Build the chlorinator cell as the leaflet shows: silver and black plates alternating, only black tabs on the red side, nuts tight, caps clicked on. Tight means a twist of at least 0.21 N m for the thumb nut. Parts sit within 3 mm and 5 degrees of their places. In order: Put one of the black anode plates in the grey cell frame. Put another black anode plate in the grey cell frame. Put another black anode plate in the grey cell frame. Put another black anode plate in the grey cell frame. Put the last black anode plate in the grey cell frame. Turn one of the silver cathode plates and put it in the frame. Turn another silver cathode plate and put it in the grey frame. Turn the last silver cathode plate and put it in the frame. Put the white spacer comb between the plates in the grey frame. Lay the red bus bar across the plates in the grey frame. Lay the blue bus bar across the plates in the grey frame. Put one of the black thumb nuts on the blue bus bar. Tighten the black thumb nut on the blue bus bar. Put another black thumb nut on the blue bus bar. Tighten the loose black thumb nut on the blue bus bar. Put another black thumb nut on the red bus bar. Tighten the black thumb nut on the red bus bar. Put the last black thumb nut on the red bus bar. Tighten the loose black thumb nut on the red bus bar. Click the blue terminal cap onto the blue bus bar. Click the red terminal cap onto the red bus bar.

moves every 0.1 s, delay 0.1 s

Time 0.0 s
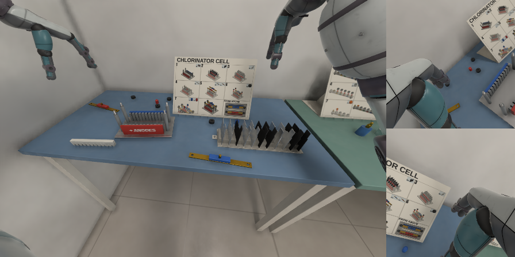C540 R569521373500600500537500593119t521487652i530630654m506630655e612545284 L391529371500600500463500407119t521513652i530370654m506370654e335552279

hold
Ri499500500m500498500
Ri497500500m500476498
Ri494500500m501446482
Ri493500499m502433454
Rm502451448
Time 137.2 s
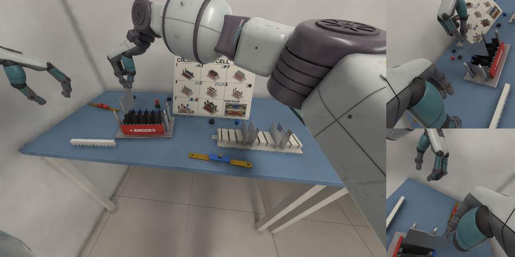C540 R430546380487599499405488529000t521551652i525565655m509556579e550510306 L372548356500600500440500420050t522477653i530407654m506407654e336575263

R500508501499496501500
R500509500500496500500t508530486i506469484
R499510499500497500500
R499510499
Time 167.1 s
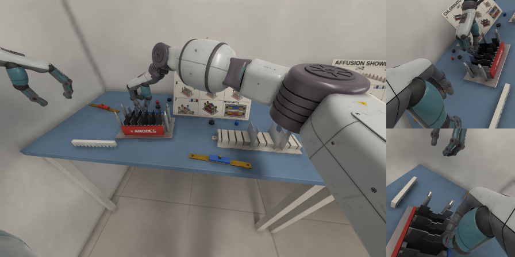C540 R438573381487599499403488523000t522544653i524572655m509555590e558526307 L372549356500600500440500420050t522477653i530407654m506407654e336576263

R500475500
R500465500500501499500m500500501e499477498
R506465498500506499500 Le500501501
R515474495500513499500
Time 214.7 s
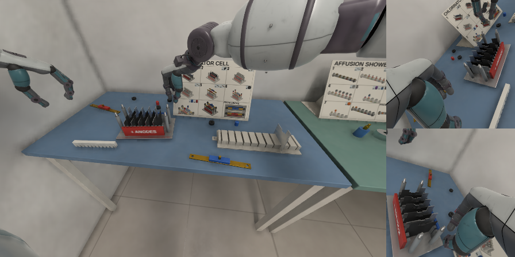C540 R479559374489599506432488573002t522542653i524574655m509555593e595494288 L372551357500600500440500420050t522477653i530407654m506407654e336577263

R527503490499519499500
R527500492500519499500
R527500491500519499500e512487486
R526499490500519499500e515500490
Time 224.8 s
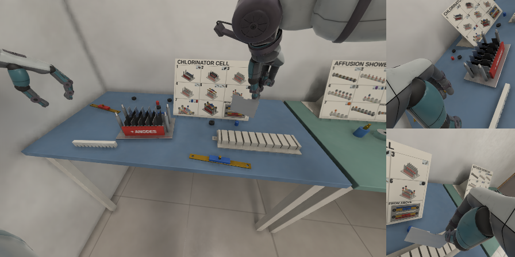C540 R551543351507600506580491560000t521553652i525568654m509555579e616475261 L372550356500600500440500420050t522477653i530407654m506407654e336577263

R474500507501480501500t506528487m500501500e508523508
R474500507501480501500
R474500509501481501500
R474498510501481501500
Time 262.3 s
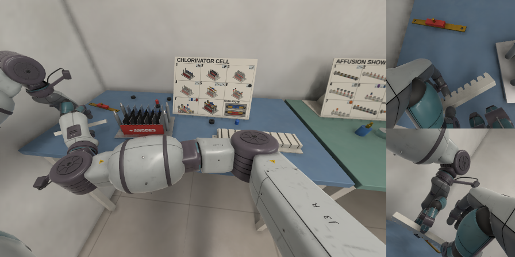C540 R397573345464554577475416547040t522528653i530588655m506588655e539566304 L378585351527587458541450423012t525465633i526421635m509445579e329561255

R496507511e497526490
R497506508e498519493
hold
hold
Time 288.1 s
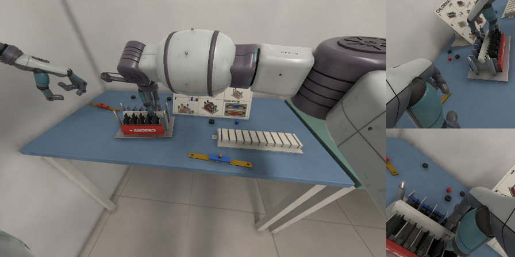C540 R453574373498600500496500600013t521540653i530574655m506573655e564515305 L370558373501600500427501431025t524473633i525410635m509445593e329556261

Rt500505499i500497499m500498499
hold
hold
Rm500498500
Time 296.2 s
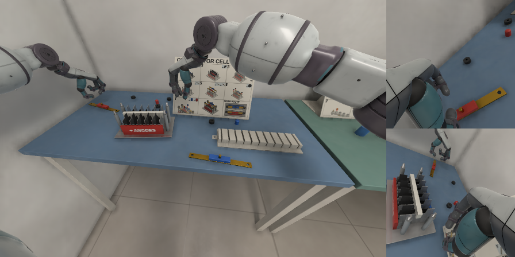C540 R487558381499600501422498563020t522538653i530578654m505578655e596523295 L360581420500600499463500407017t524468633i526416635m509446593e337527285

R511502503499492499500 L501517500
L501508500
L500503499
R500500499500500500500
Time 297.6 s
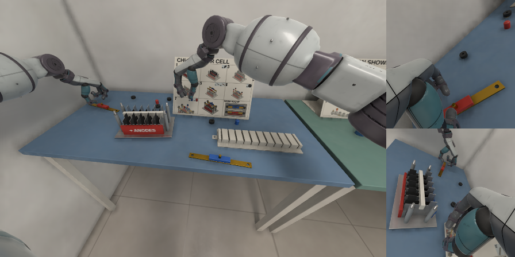C540 R492559382500600500415500553020t522538653i530578654m505578655e596526295 L360588420500600500463500407017t524468633i526416635m509446593e336528285

L499514500
L499513501
L499513501
L499513500
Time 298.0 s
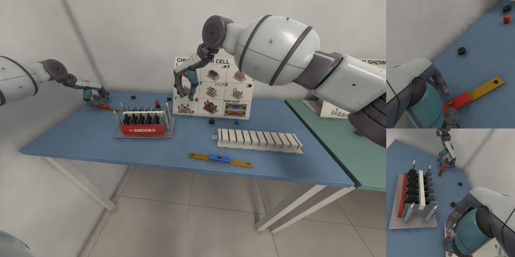C540 R492559382500600500415500553020t522538653i530578654m505578655e596526295 L360594420500600500463500407017t524468633i526416635m509446593e337528285

L499509500
hold
L500500500
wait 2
L500502500
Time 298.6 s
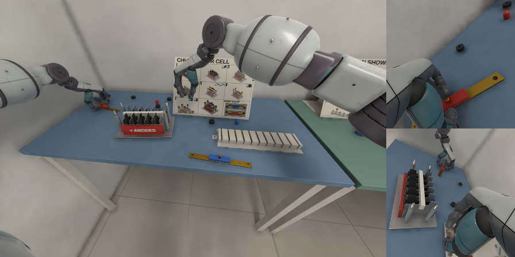C540 R492559382500600500415500553020t522538653i530578654m505578655e596526295 L360597420500600500463500407017t524468633i526416635m509446593e337529285

L501503500
L501504500
L500503501
L500503501
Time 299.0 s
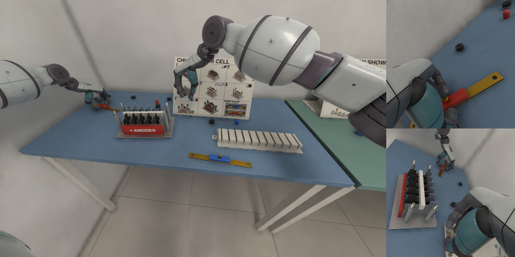C540 R492559382500600500415500553020t522538653i530578654m505578655e596526295 L360598420500600500463500407017t524468633i526416635m509446593e337529286

L500503500
L500503500
L500504500
L500504500
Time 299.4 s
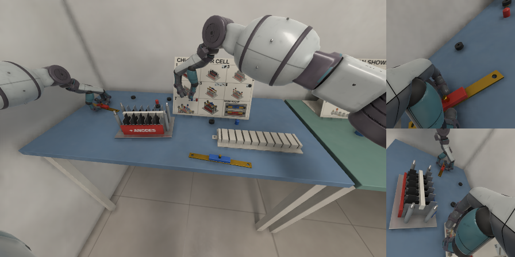C540 R492559382500600500415500553020t522538653i530578654m505578655e596526295 L360599420500600500463500407017t524468633i526416635m509446593e337528286

L500504499
L500504499
L500500500i500500501
hold
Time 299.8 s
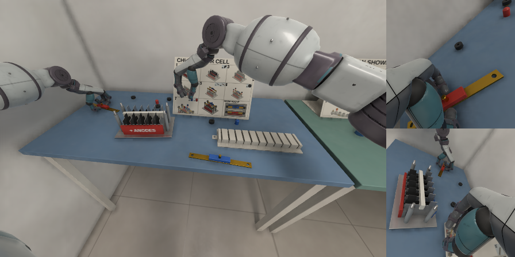C540 R492559382500600500415500553020t522538653i530578654m505578655e596526295 L360600420500600500463500407017t524468633i526416634m509446593e337529286

hold
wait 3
Lt500497500i500503501
L499501499t500495500i500505500
hold
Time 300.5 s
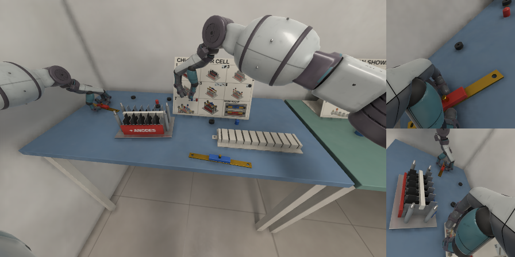C540 R492559382500600500415500553020t522538653i530578654m505578655e596526295 L360599420500600500463500407016t524468633i526417635m509446593e337528286

Li501505500
Li501505500
Lt500499500i500499500
Lt500501500
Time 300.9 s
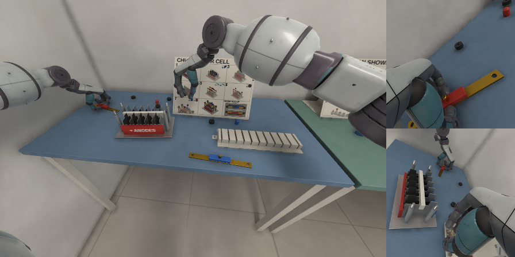C540 R492559382500600500415500553020t522538653i530578654m505578655e596526295 L360599420500600500463500407009t524463634i526422635m509446593e337529286

Lt500500499i500502499m500500499
Lt500498498i500506499m500500496
Lt500495498i501508498
L500501500m500500496
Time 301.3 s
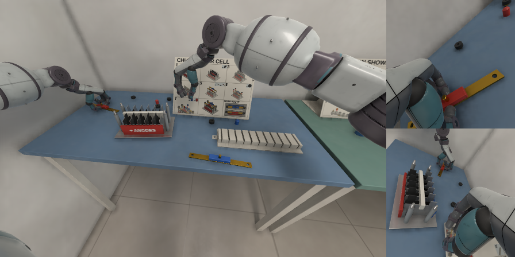C540 R492559382500600500415500553020t522538653i530578654m505578655e596526295 L360600420500600500463500407008t524463633i527424635m509446591e337529286

L500501500t501494498m500500496
Li501505498m500500496
L500502500m500500496
Lm500500496
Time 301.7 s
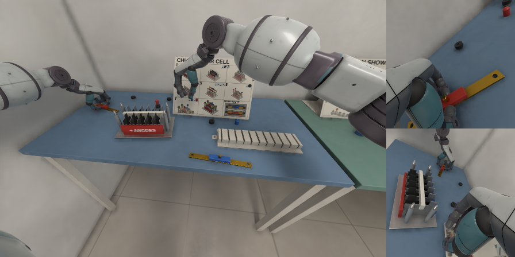C540 R492559382500600500415500553020t522538653i530578654m505578655e596526295 L360600420500600500463500407007t524462633i527425634m509446586e337529286

hold
Lm500500496
L500501500
hold
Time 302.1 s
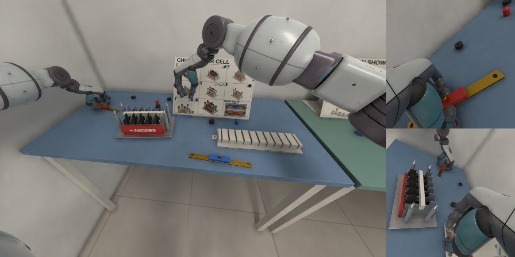C540 R492559382500600500415500553020t522538653i530578654m505578655e596526295 L360600420500600500463500407007t524462633i527425634m509446581e337529286

Lm500499498
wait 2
L500497500
L500493500
L500490500
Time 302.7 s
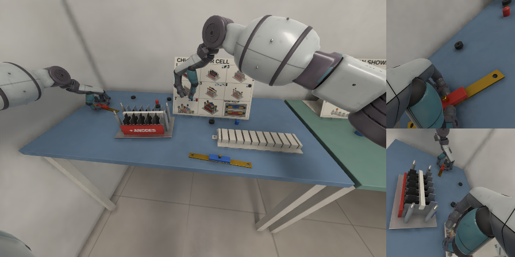C540 R492559382500600500415500553020t522538653i530578654m505578655e596526295 L360600420500600500463500407007t525462633i527425635m509445579e337529286

L501488500
L501489500
L500489500
L500493500
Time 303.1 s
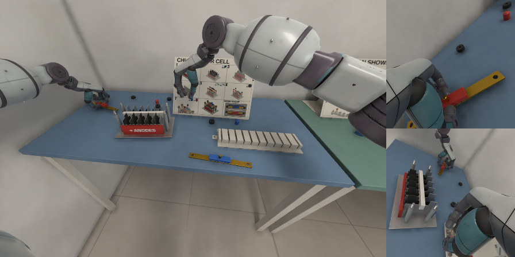C540 R492559382500600500415500553020t522538653i530578654m505578655e596526295 L360596420500600500463500407007t525462633i527425635m509445579e337529285

hold
hold
L500499500
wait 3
L501494499
L502488498
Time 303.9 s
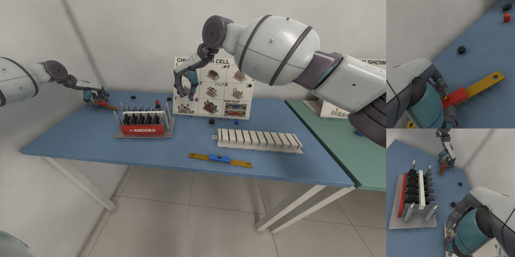C540 R492559382500600500415500553020t522538653i530578654m505578655e596526295 L360594420500600500463500407007t524462633i527425635m509445579e337528285

L504481498i501506498m500499500
L504477497
L505474497
L506475496
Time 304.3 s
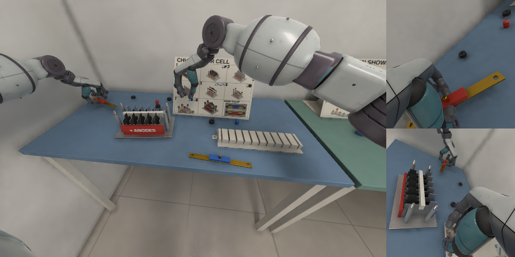C540 R492559382500600500415500553020t522538653i530578654m505578655e596526295 L361588419500600500463500407008t524462633i527425635m509444579e336529284

L508476495
L508477493
L510477492500499500500
L512479490500498500500
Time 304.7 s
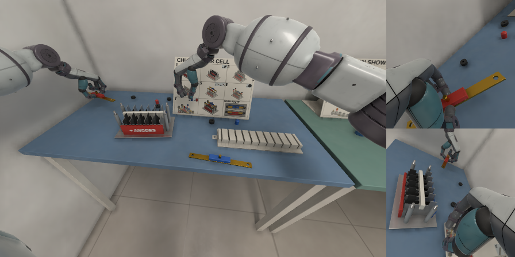C540 R492559382500600500415500553020t522538653i530578654m505578655e596526295 L364578417500600500463500407008t524462633i527425635m509444579e335530282

L514482488500497500500
L515485487500497500500
L516486487499497500500
L517486486499497500500
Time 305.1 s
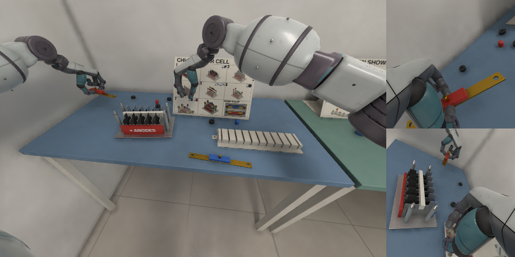C540 R492559382500600500415500553020t522538653i530578654m505578655e596526295 L369571413500600501466501406008t524462633i527425635m509444579e334533279

L517487486500496500500
L516488486500496500500
L516488486499497499500
L517487485499497499500
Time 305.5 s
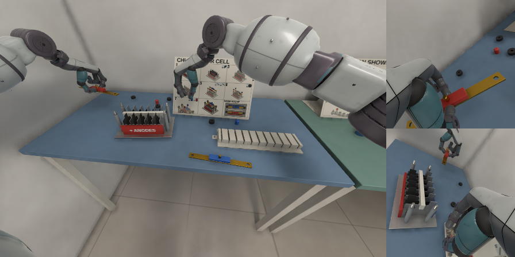C540 R492559382500600500415500553020t522538653i530578654m505578655e596526295 L376566407500600501471501404008t524462633i527425635m509444579e333536277

L518488485500496500500
L520489485500496500500
L520491485499497500500
L520492486499497500500
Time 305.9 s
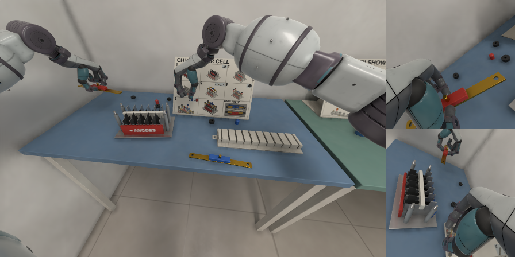C540 R492559382500600500415500553020t522538653i530578654m505578655e596526295 L383561401500600501477501403008t524462633i527425635m509444579e332539275

L520494486500497500500
L519496486500497500500
L519498485500497500500
L519499485
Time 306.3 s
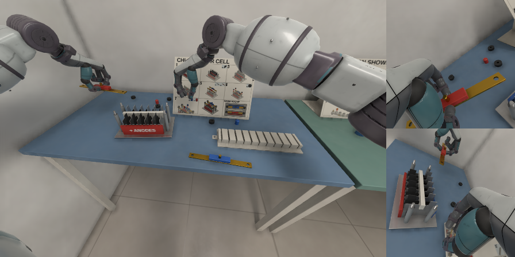C540 R492559382500600500415500553020t522538653i530578654m505578655e596526295 L391559395500600501481501402008t524462633i527425635m509444579e332540274

L520500485499498500500
L519499485499497499500
L520499484499497499500
L520499484500497500500e499497499
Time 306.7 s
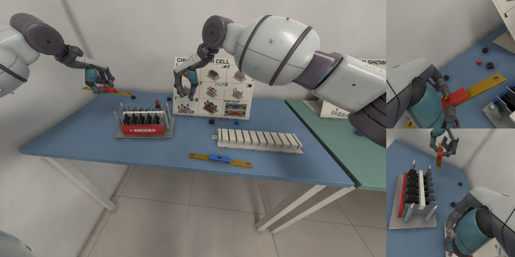C540 R492559382500600500415500553020t522538653i530578654m505578655e596526295 L399559389500600500485500401008t524462633i527425635m509444579e332541274

L521499485500497500500
L521500485499497500500
L520500486500498500500t501494499i501507497
L520501486500498500500
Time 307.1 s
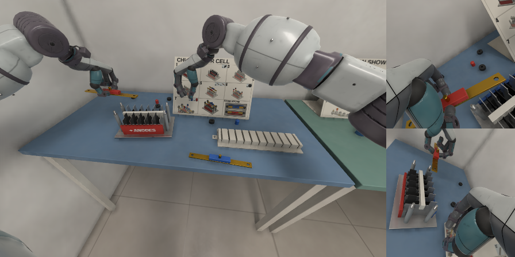C540 R492559382500600500415500553020t522538653i530578654m505578655e596526295 L407559382500600500489500401008t524462633i527425635m509444579e332540274

L520501485499497500500
L521500484499497500500
L521500484500497500500
L520499484500497499500
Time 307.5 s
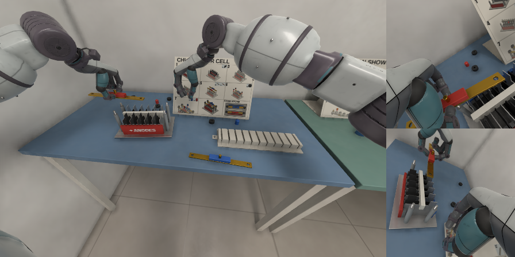C540 R492559382500600500415500553020t522538653i530578654m505578655e596526295 L416559376500600500493500400008t525463634i527425635m509444579e332538275

L520498484
L520498484499498500500
L520500485500497500500
L520501486500497500500
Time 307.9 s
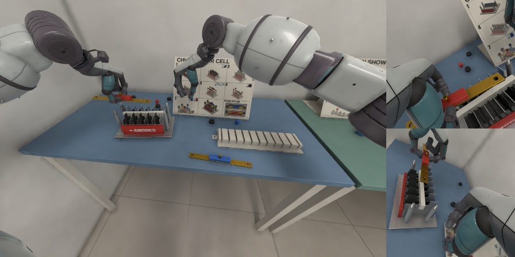C540 R492559382500600500415500553020t522538653i530578654m505578655e596526295 L424559370500600500497500400008t525463634i527425635m509444579e333535277

L521503487500498500500
L522504488499498500500
L522508491
L520509496
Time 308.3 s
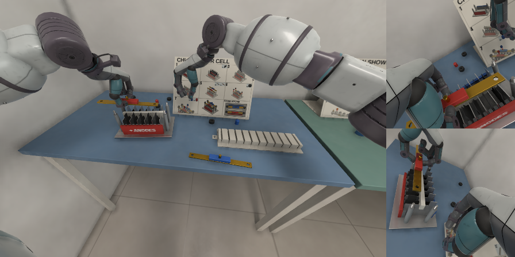C540 R492559382500600500415500553020t522538653i530578654m505578655e596526295 L433561364500600500500500400008t525463634i527425635m509444579e334530280

L516510499
L512508501
hold
L502500500
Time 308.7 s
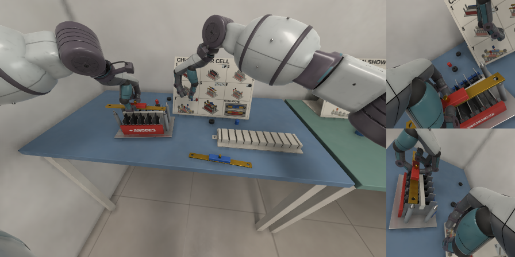C540 R492559382500600500415500553020t522538653i530578654m505578655e596526295 L440565363500600500501500400008t525463634i527425635m509444579e337524285

hold
hold
hold
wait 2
L500499500501499500500
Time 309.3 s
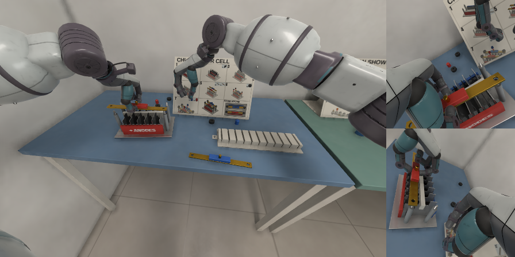C540 R492559382500600500415500553020t522538653i530578654m505578655e596526295 L440565363500600500501500400008t525463634i527425635m509444579e337523285

hold
L500499500500500500500
hold
hold
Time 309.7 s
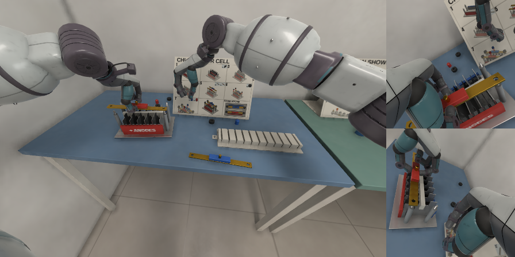C540 R492559382500600500415500553020t522538653i530578654m505578655e596526295 L440565363500600500501500400008t525463634i527425635m509444579e337523285

L500500500
L500501500500500499500
L500502501
L500503501500500498500
L500503501
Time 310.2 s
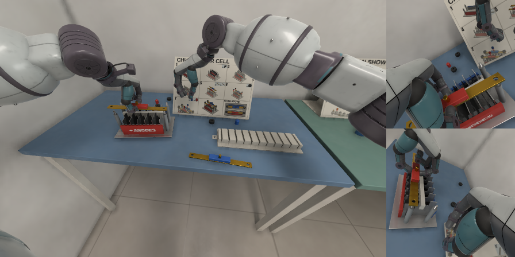C540 R492559382500600500415500553020t522538653i530578654m505578655e596526295 L440566363501600500501500400008t525463634i527425635m509444579e337524285

L500503501499500498500
L501502501
L501502500500500499500
hold
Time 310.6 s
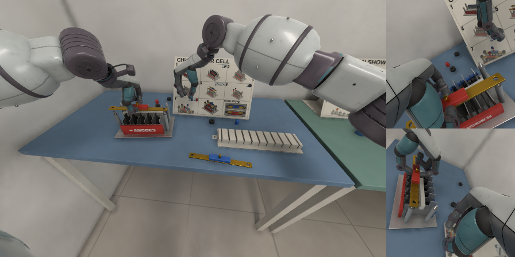C540 R492559382500600500415500553020t522538653i530578654m505578655e596526295 L440567364503600499501499400008t525463634i527425635m509444579e336525284

L500499500500500499500
hold
hold
hold
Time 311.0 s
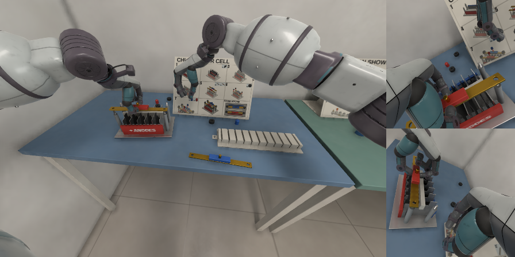C540 R492559382500600500415500553020t522538653i530578654m505578655e596526295 L441567364504600499501499400008t525463634i527425635m509444579e336525284

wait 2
L499500499
hold
L499501499
L500501500
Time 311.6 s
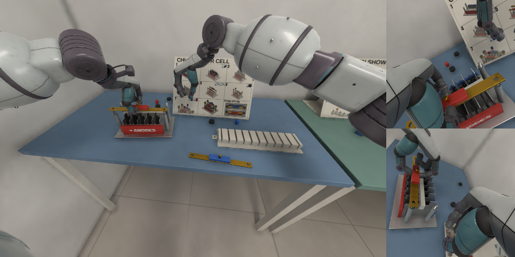C540 R492559382500600500415500553020t522538653i530578654m505578655e596526295 L440568364504600499501499400008t525463634i527425635m509444579e336526284

L500502500
L500502500
hold
L500501500
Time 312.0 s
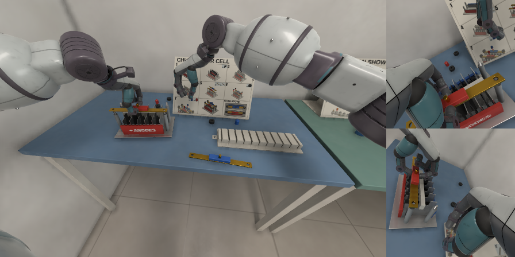C540 R492559382500600500415500553020t522538653i530578654m505578655e596526295 L440569364504600499501499400008t525463634i527425635m509444579e336526283

L500501500
L500502500
L500502500
L501502500
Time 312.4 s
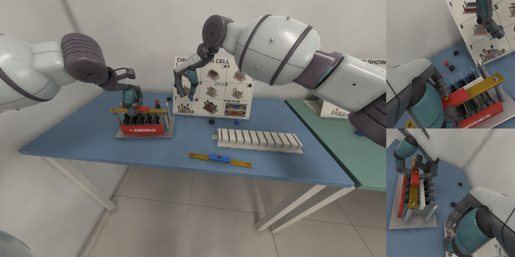C540 R492559382500600500415500553020t522538653i530578654m505578655e596526295 L440569364504600499501499400008t525463634i527425635m509444579e336526283

L501502500
L500502500500499499500
L500503500
L500503500500500499500
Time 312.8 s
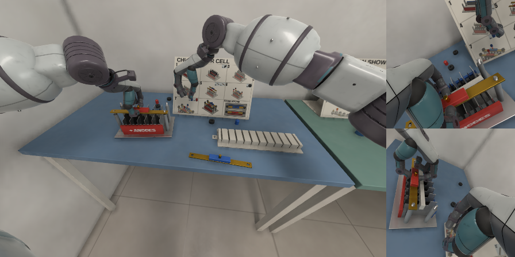C540 R492559382500600500415500553020t522538653i530578654m505578655e596526295 L440571364504600499502499400008t525463634i527425635m509444579e336527283

L500503500
L500503500
L500502500500500499500
L500501500
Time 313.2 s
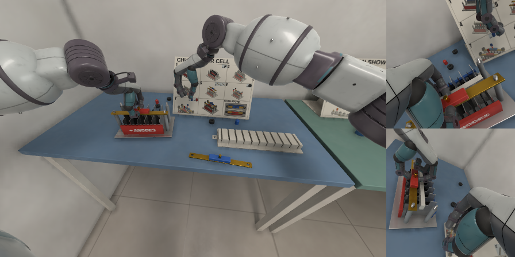C540 R492559382500600500415500553020t522538653i530578654m505578655e596526295 L441572364505600499502499400008t525463634i527425635m509444579e336527283

L499501500
L500501500
L500501500
L500499500
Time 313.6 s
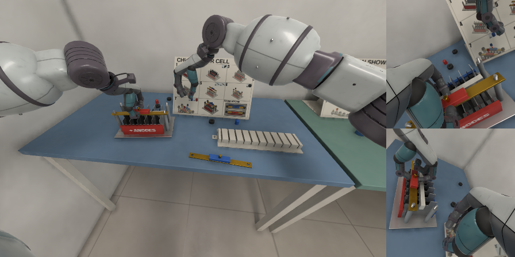C540 R492559382500600500415500553020t522538653i530578654m505578655e596526295 L441573364506600499502499400008t525463634i527425635m509444579e335528283

hold
hold
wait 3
L500500500t500497499i501503498
Lt500499500i500501500
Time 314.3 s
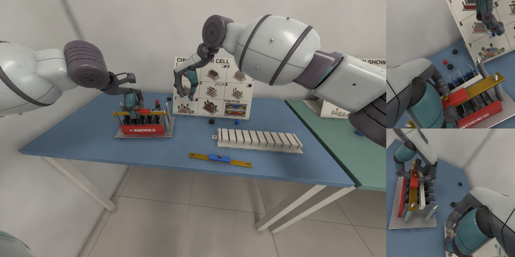C540 R492559382500600500415500553020t522538653i530578654m505578655e596526295 L440573364506600499502499400008t525463634i527425635m509444579e335528283

Lt500501500i500499500
hold
Lt500501500i500499500
Lt500501500i500499500
Lt500506501i499494500m500500501
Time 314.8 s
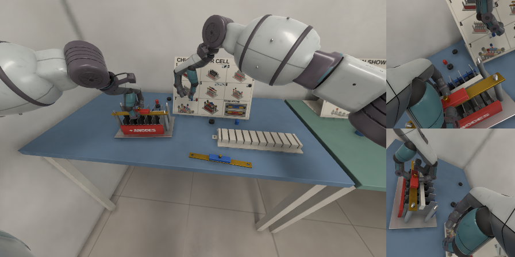C540 R492559382500600500415500553020t522538653i530578654m505578655e596526295 L440573364506600499502499400011t525465634i526423636m509444579e335528283

Lt500508500i499491499m500501506
Lt500505499i499493499m500500507
Lt500499499m500500507
Lm500500507
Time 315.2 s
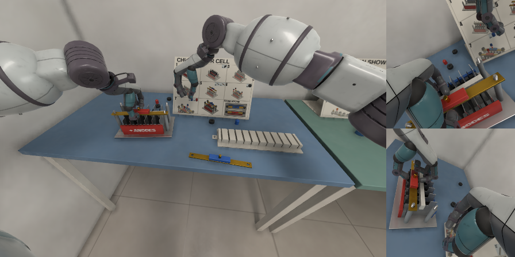C540 R492559382500600500415500553020t522538653i530578654m505578655e596526295 L440573364506600499502499400021t525471634i525415635m509444585e335528283

Lm500501506
Lm500501505
hold
hold
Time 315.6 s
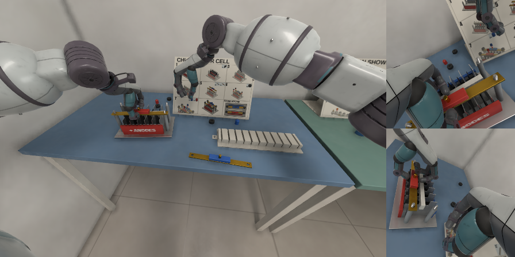C540 R492559382500600500415500553020t522538653i530578654m505578655e596526295 L440573364506600499502499400018t524468634i525415635m509445592e335528283

Rt500498500i500503501m500500499
Rt499488502i499516503m501492493
Rt499470503i496534503m502478471
Rt500461501i494539500m502477452
Rt501462496i493534495m502489454
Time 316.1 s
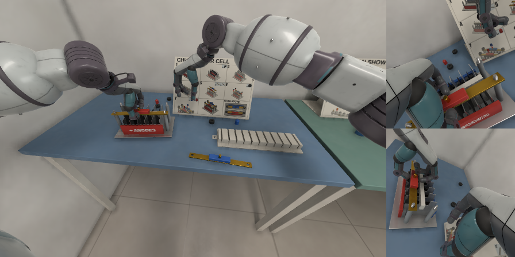C540 R492559382500600500415500553043t521518657i528603658m507561635e596526295 L440573364506600499502499400018t524468634i525415635m509445592e335528283

Rt500475495i495520495m501497473
Rt500488497m501498489
Rm500499493
hold
